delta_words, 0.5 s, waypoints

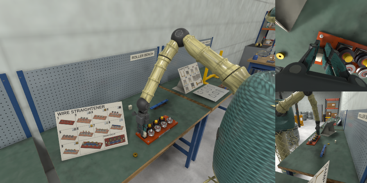R 45 748 817, 0 100 0, 74 -1 67, 19. Base. Camera 808, 1 46 89, 100 -2 0

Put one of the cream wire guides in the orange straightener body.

R down 2 tipaway 0 open 10 B500500500
